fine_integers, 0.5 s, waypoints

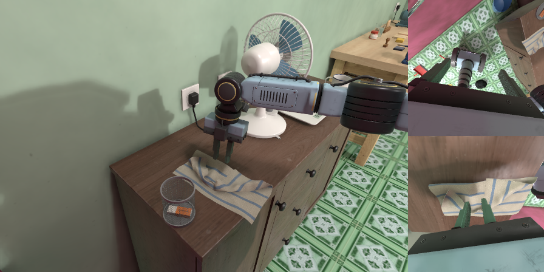R 565 -533 869, 6 10 -99, -90 44 -1, 25. L 421 -31 1201, 0 0 -100, 0 -100 0, 110. Camera 626 23 1337, -1 -81 -58, -100 0 2
56538,-53252,86869,-16102,25740,819,2540,42095,-3111,120102,31407,27,16,11000

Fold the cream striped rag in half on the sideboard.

55458,-54779,86966,-10887,27206,1102,2540,42091,-3131,120105,31412,25,17,11000
